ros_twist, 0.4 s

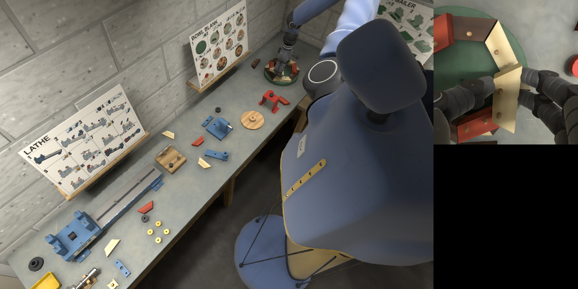R 71 -932 941, 1 0 -100, 52 85 1, 26, tips 0 -24 175, 15 25 177, -15 24 177. Base. Camera 370 380 2106, 4 -53 -84, -100 -8 0

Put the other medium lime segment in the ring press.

twist: {linear: {x: -0.001, y: -0.003, z: -0.018}, angular: {x: 0.00, y: 0.00, z: 0.00}}
gripper: {position: 0.011}
thumb: {thumb_x: 0.000, thumb_y: 0.000, thumb_z: 0.000}
index: {index_x: 0.000, index_y: 0.000, index_z: 0.000}
middle: {middle_x: 0.000, middle_y: 0.000, middle_z: 0.000}
cmd_vel: {linear: {x: 0.000, y: 0.000}, angular: {z: 0.000}}
